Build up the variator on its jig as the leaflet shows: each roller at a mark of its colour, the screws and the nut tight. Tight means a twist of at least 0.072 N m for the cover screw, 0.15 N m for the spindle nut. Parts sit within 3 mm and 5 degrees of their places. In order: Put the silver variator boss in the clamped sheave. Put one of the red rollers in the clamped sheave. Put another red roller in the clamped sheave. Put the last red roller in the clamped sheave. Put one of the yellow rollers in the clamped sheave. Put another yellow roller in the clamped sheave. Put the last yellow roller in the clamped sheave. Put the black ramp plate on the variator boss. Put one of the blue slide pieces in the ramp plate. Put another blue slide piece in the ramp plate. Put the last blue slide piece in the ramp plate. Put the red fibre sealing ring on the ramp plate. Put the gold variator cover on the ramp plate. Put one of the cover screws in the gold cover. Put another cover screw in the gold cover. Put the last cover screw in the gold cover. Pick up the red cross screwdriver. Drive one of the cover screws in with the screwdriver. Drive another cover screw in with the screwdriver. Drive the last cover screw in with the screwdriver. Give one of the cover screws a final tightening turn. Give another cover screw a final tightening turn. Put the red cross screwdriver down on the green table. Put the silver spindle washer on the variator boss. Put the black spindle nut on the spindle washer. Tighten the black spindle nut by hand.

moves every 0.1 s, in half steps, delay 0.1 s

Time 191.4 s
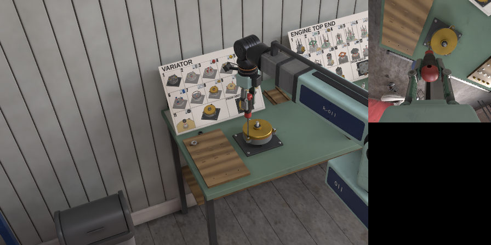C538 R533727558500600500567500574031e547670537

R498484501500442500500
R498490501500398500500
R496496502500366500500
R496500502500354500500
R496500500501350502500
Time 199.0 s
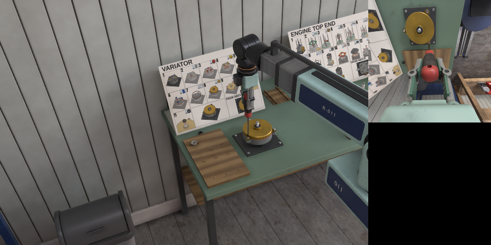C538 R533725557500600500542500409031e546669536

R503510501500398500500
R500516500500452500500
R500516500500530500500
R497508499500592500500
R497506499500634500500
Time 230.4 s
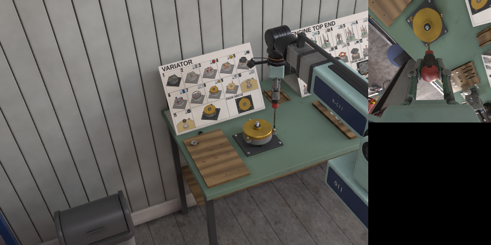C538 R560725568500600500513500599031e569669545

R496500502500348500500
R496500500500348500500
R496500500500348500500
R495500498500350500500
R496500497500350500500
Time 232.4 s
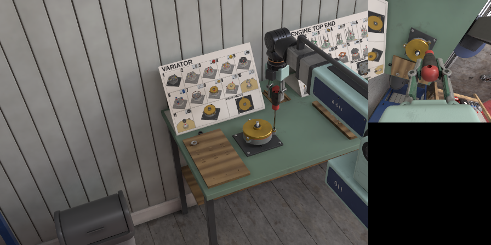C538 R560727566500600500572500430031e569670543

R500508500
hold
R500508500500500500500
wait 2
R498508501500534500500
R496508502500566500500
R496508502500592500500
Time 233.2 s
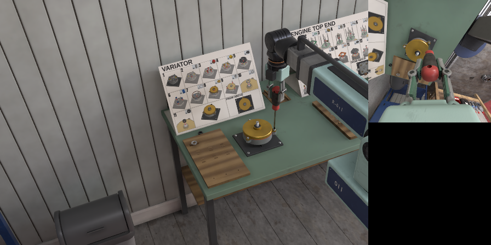C538 R560727566500600500566500425031e569670543

R496506502500598500500
R496506502500600500500
R496506502500600500500
R496506502500602500500
R496506502500602500500
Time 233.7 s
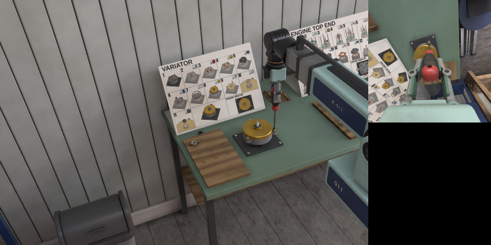C538 R559727566500600500503500400031e568671543

R497506504500602500500
R497506504500600500500
R499506503500600500500
R499506503500600500500
R499506503500602500500
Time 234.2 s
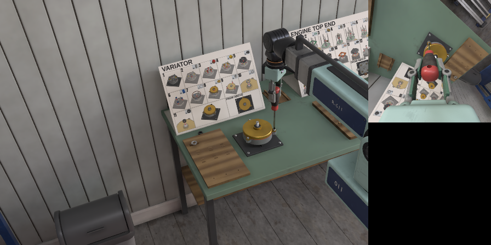C538 R559727567500600500436500423031e568671544

R499506503500602500500
R500506504500602500500
R500506504500600500500
R502506504500600500500
R501506502500602500500
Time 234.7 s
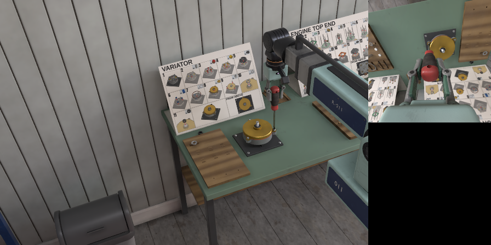C538 R559727568500600500401500485031e568671545

R501506502500602500500
R501506502500602500500
R501506502500602500500
R503506501500598500500
R503506501500580500500
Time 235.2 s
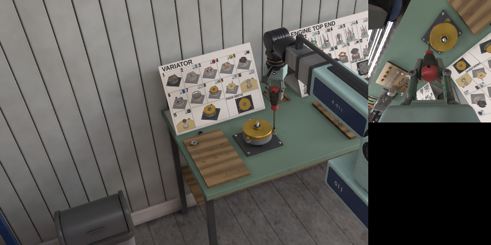C538 R559727568500600500416500554031e568671545

R503506501500560500500
R501506502500544500500
R501506502500536500500
R500506500500534500500
R500506500500534500500
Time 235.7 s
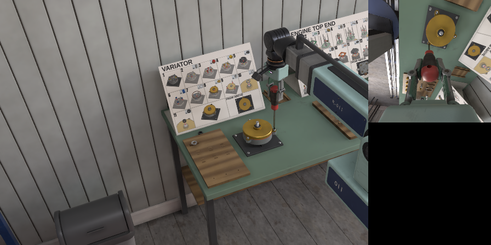C538 R560727568500600500443500582031e568671545

R502506499500536500500
R502506499500536500500
R502506499500536500500
R500506500500536500500
R501506502500536500500
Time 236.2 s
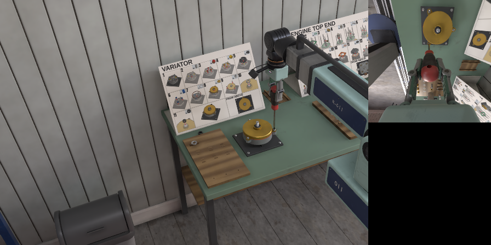C538 R560727568500600500463500593031e569671545

R500500500500492500500
hold
hold
R500500500
hold
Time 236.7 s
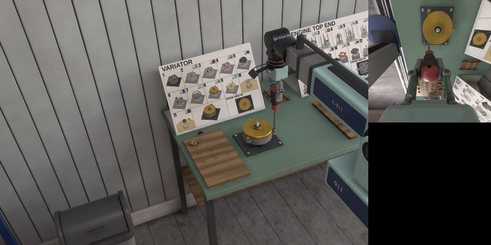C538 R560727568500600500462500593031e569671545

R500502500500508500500
R500504500500524500500
R500506500500538500500
R501506502500548500500
R501506502500544500500
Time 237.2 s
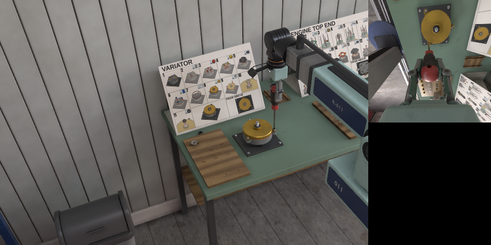C538 R560727568500600500475500597031e569671545

R501506502500530500500
hold
R500506500
hold
hold
R500504500500496500500
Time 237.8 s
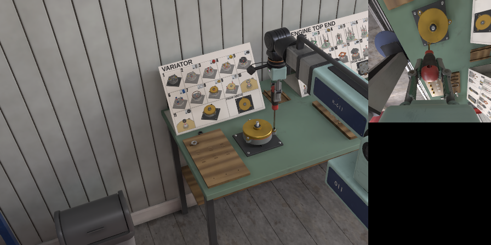C538 R560727568500600500490500600031e569671545

R498500501500490500500
R498492501500488500500
R495482503
R479468517
R460462533500494500500
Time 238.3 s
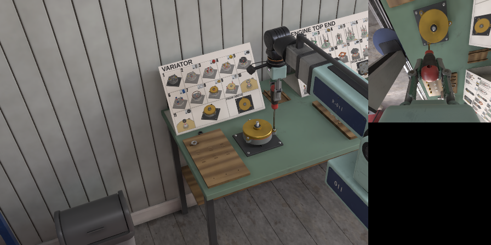C538 R560725568500600500485500599031e569670545

R449466542500468500500
R452476539500432500500
R465486528500398500500
R476492519500378500500
R484496512500368500500
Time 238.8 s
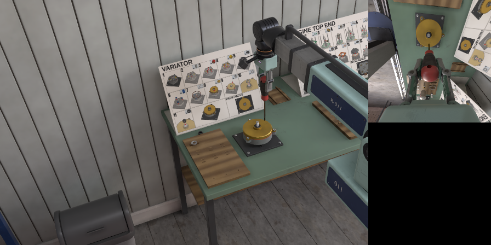C538 R551720575500600500448500585031e561665552

R486496509500364500500
R489498510500364500500
R489498510500364500500
R489498510500362500500
R488498508500362500500
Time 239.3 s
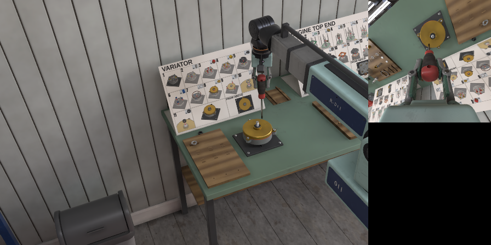C538 R548719577500600500400500504031e558664554

R488498508500362500500
R488498508500364500500
R491500509500364500500
R491500509500362500500
R489500510500362500500
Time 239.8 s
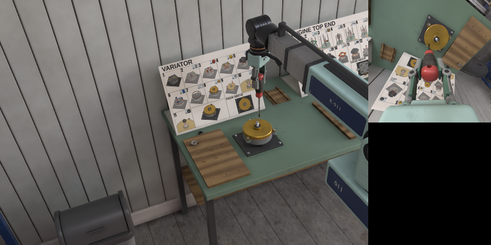C538 R545719579500600500451500413031e556664557

R487500511500362500500
R487500511500364500500
R487502511500364500500
R486504511500364500500
R480508514500374500500
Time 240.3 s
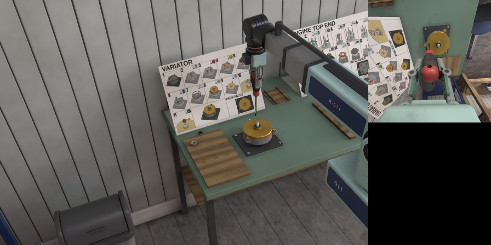C538 R543719582500600500547500412031e553664559

R476526519500410500500
R473542522
R479546517500484500500
R489538510
R496522502
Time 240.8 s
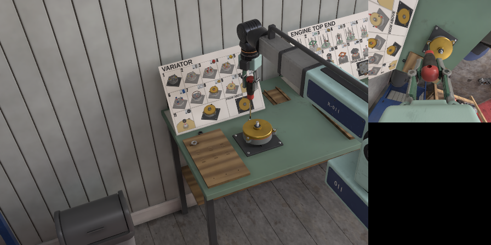C538 R538726585500600500578500437031e549669562

hold
hold
hold
R498508501500532500500
R498508501500564500500
R498508501501590502500
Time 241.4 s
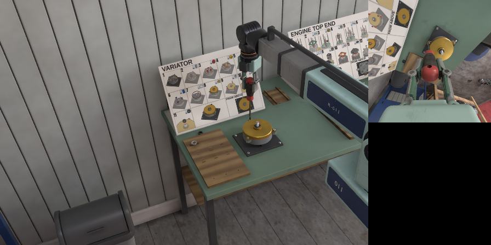C538 R538727585501600500576500435031e549670563

R498506501501598502500
R498506501501600502500
R496506502500602500500
R496506502500602500500
R496506502500602500500
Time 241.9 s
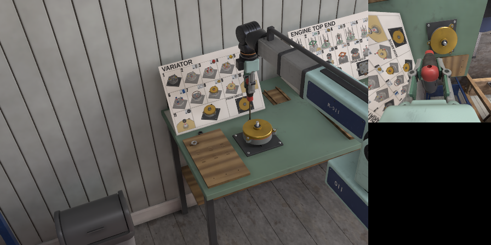C538 R538727585500600500518500402031e548671563

R497506504501600502500
R499506503501600502500
R499506503501600502500
R499506503500602500500
R499506503500602500500
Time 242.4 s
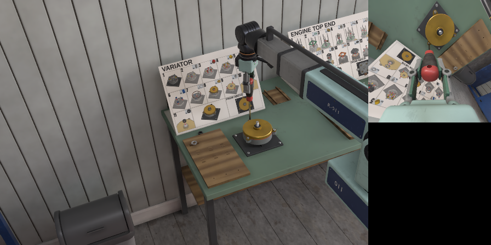C538 R537727585500600500449500414031e548671563

R499506503500602500500
R500506504501602502500
R502506504500598500500
R502506504500580500500
R501506502500558500500
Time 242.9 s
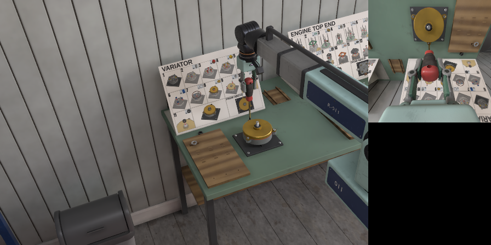C538 R537727586500600500405500469031e548671564

R501506502500542500500
R501506502500536500500
R501506502500536500500
R500506500500536500500
R500506500501536502500
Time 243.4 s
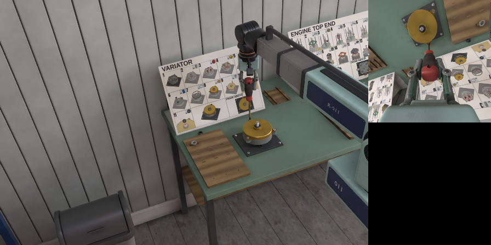C538 R537727586500600500400500503031e548671564

R500506500501534502500
R501506502501534502500
R501506502500534500500
R501506502500536500500
R501506502500536500500
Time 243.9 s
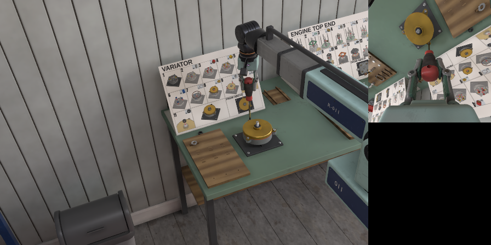C538 R537727586500600500404500527031e548671564

R503506501501536502500
R503506501501536502500
R502506499500536500500
R500506500500534500500
R500506500500534500500
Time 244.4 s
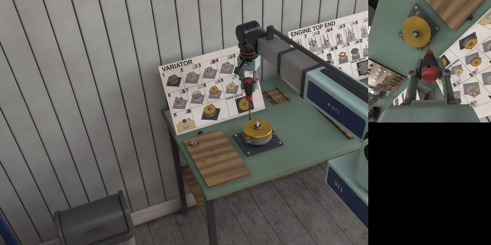C538 R538727587500600500413500550031e548671564

R501506502500534500500
R500500500500500500500
hold
hold
R500500500
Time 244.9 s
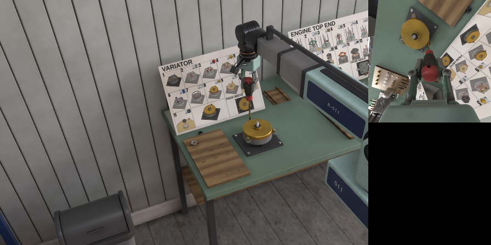C538 R537727587500600500419500559031e548670564

hold
hold
R500502500500512500500
R503504501500528500500
R503506501501542502500
R503506501501548502500
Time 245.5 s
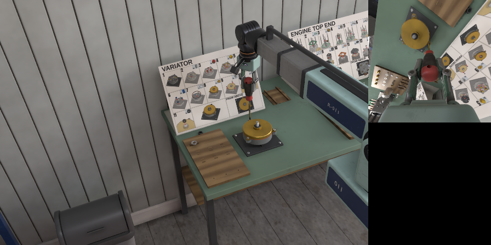C538 R537727587500600500421500562031e548671564

R501506502500540500500
R501506502500526500500
hold
R500506500
hold
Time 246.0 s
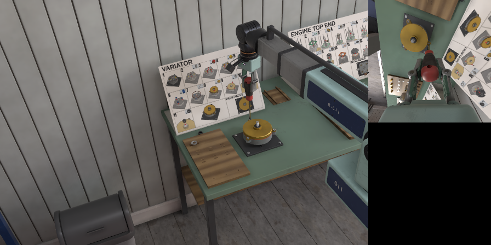C538 R538727587500600500438500578031e549671564

hold
R498504501500494500500
R498500501500490500500
R498492501500490500500
R500482496
R496468469
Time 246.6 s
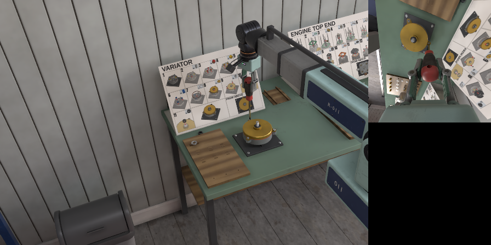C538 R538727587500600500435500576031e549670564

R491460440500492500500
R487464428500456500500
R489474436500416500500
R493486454500380500500
R495492467500362500500
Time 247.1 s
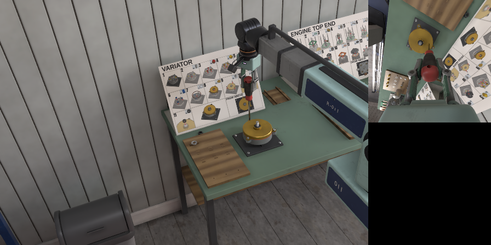C538 R536720577500600500420500561031e548665554

R495494476500354500500
R496496478500352500500
R495498480500352500500
R497498479500352500500
R498498481500352500500
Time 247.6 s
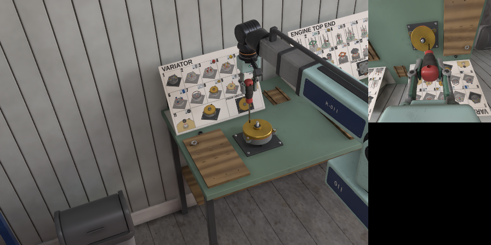C538 R535719571500600500407500463031e548664549

R498498481500352500500
R497500479500352500500
R497500479500352500500
R497500479500350500500
R496502478500350500500
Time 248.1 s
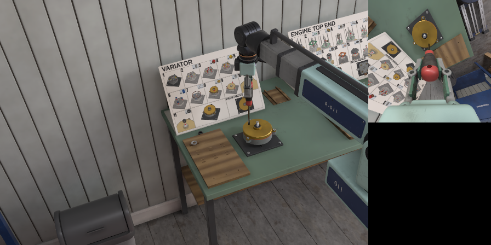C538 R535719567500600500489500401031e547664545

R497504475500350500500
R495508471500360500500
R494526465500398500500
R494542461500442500500
R496548469
